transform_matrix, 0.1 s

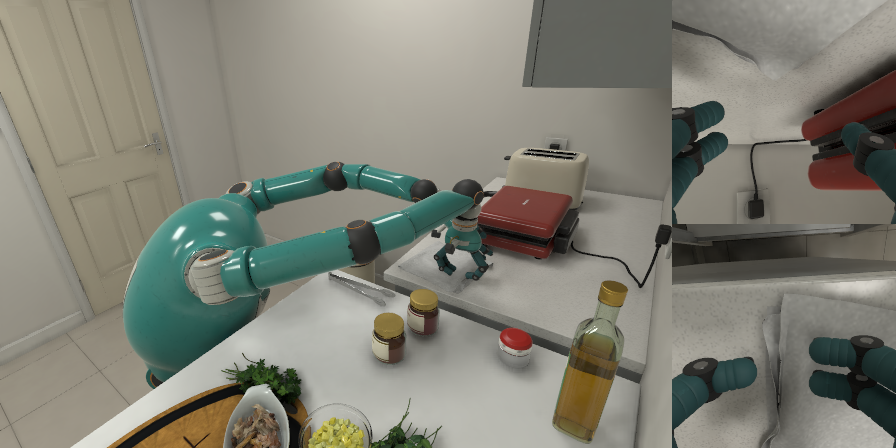R 682 -153 40, 0 2 -100, -70 71 1, 30, tips 0 -25 129, 12 23 130, -12 23 130. L 787 -62 76, 71 -17 -68, 34 93 12, 78, tips 0 48 146, 12 -47 147, -12 -46 147. Camera 304 -970 614, 6 90 -43, 99 -10 -7
right matrix: -0.712 -0.702 -0.004 0.682 -0.702 0.712 0.015 -0.153 -0.008 0.014 -1.000 0.040; gripper: 0.030; thumb: 0.000 -0.025 0.129; index: 0.012 0.023 0.130; middle: -0.012 0.023 0.130
left matrix: -0.615 0.341 0.711 0.787 0.321 0.932 -0.170 -0.062 -0.721 0.124 -0.682 0.076; gripper: 0.078; thumb: 0.000 0.048 0.146; index: 0.012 -0.047 0.147; middle: -0.012 -0.046 0.147

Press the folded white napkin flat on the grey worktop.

right matrix: -0.712 -0.702 -0.016 0.679 -0.702 0.712 0.029 -0.151 -0.009 0.032 -0.999 0.041; gripper: 0.053; thumb: 0.000 -0.037 0.135; index: 0.012 0.038 0.140; middle: -0.012 0.037 0.140
left matrix: -0.621 0.368 0.692 0.786 0.305 0.927 -0.218 -0.065 -0.722 0.076 -0.688 0.075; gripper: 0.060; thumb: 0.000 0.039 0.138; index: 0.012 -0.038 0.139; middle: -0.012 -0.038 0.139
